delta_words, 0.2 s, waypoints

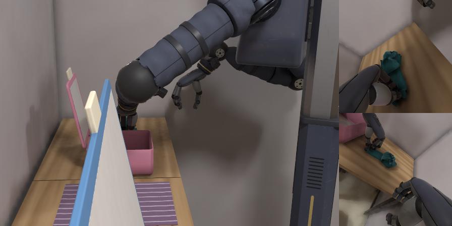R 71 426 1561, 1 100 1, -100 1 0, 38, tips 15 20 124, 21 73 125, 4 73 125, -12 74 121, -28 76 109. L -125 490 1375, 0 100 0, 31 0 -95, 0, tips 14 -41 125, 17 -53 126, 4 -52 126, -13 -47 122, -28 -49 109. Base. Camera 510, 0 28 96, 100 -1 0

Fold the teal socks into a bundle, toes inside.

R right 0 open 1t500500500i500500500m500501500r500500500l500500500 L up 10 away 2 tipaway 0t505470487i503518493m501508496r500500500l500500500 B500500500
